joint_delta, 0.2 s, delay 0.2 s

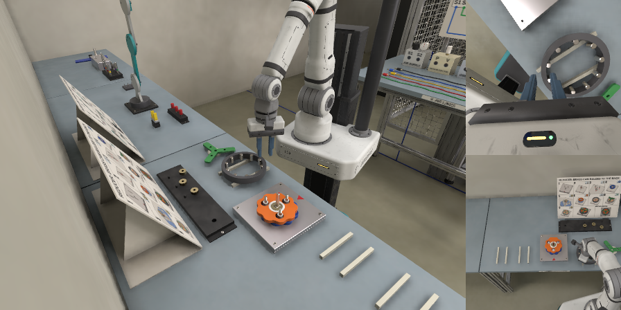R joints 4 1 140 2 38 129, 372 -16 81, 3 2 -100, 72 -69 1, 25. Torso joints 455. Camera 1033 436 619, -61 -55 -56, -65 76 -4

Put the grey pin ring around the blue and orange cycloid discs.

R497519506476490521500
